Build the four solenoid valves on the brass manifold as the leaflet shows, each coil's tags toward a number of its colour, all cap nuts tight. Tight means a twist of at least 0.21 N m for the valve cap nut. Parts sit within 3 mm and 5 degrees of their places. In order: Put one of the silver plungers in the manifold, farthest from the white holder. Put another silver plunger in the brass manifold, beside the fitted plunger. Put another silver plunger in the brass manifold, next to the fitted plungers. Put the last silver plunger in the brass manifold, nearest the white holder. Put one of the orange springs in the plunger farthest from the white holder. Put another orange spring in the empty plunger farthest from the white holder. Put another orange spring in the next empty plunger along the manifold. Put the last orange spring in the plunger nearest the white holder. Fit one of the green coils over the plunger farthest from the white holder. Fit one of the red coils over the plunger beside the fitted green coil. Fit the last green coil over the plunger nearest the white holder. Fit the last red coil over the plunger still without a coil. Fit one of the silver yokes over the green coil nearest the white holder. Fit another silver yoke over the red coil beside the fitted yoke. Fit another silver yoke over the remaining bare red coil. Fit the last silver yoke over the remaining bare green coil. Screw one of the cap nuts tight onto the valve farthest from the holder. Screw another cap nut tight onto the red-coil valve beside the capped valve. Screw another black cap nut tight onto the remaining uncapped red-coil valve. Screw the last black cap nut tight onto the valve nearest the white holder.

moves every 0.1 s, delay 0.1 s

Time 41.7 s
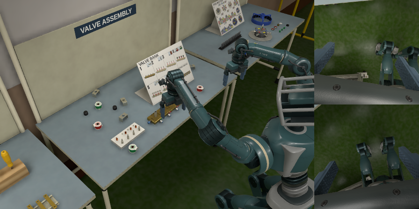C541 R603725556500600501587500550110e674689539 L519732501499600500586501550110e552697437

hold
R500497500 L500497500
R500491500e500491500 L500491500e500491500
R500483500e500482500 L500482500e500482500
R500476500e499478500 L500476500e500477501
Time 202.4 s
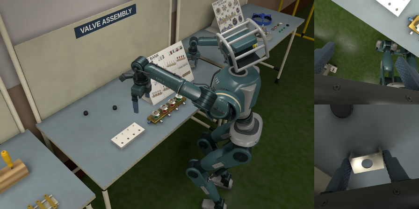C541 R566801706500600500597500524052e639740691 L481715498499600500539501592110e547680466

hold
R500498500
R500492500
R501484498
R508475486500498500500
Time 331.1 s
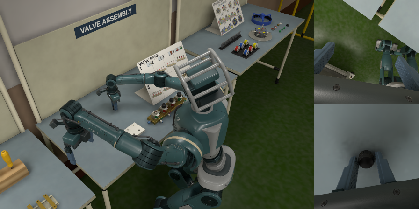C541 R430803590500600501451500587028e505746590 L426715427499600500538501593110e491681397

hold
R500499500
R500493500e499493501
R501484500500498500500
R509476497500489500500
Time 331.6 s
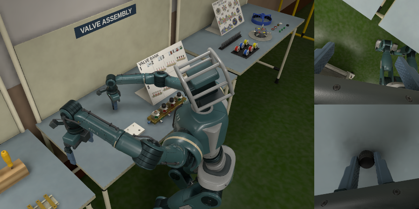C541 R430802590500600501451499587027e505745590 L425715427499600500538501593110e491681397

R519472494499478500500
R531476490499465500500
R540483486500454500500e530493532
R545489484500449499500
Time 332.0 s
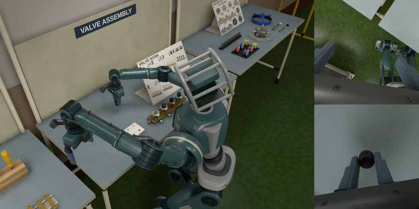C541 R440790587499600500420499560027e516740603 L426715427499600500538501593110e491681397

R547491483499448499500
R547492483499448499500
R547492483500449499500
R547493483500449499500e527496516
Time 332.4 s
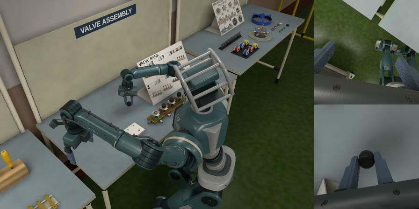C541 R460786579499600500401499487027e529740613 L426715427499600500538501593110e491681397

R546493483499448499500
R546492484499449499500
R546492484500452499500
R544494484500464499500
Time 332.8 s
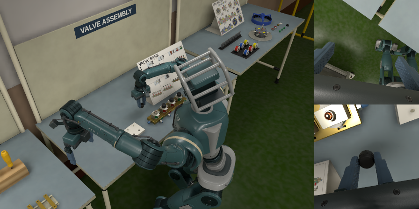C541 R480783572499600500437500422027e540739618 L426715427499600500538501593110e491681397

R541496485500478499500
R531500489499490499500
R520503493
R509504496
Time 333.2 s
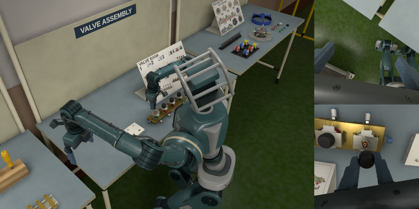C541 R495782566500600500462500407027e547739620 L426715427499600500538501593110e491681397

R502504498
hold
hold
hold
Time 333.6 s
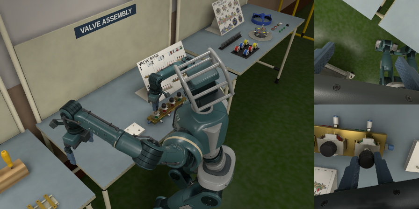C541 R497783566500600500462500408027e547739620 L426715427499600500538501593110e491681397

R500505500500490500500e502498501
R499510500500481500500
R500511500500477500500
R500510500500477500500
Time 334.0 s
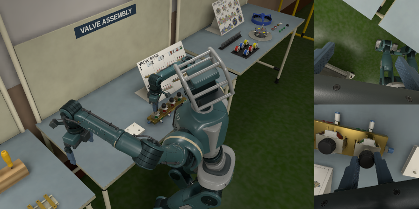C541 R496786566500600500479500402027e547740620 L426715427499600499538501593110e491680396

R500506500500477500500
R501504500500478500500
R501502501500478500500
R500501501500477500500
